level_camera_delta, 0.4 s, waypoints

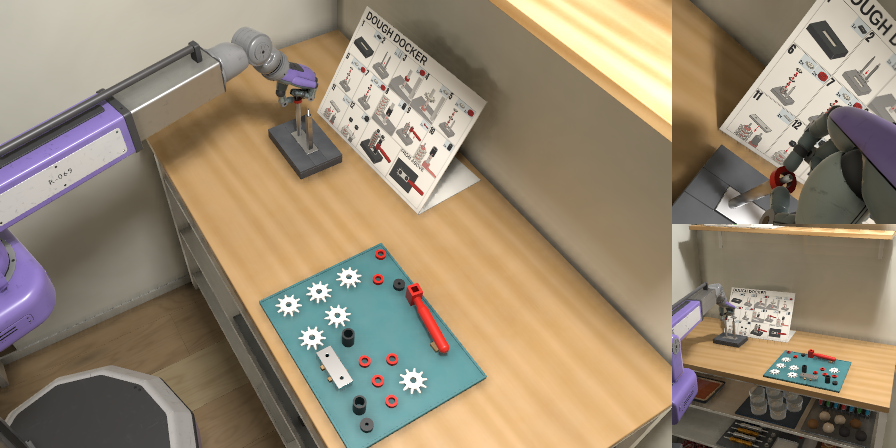R -88 1035 1205, -3 100 -2, 87 3 50, 1, tips 18 31 104, 18 63 105, 7 32 73, -8 29 66, -17 31 58. Base. Camera 1172, 0 78 63, 100 0 0

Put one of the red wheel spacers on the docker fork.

R500505500500500500499t500503499i501495498m500500500r500500499l501500501
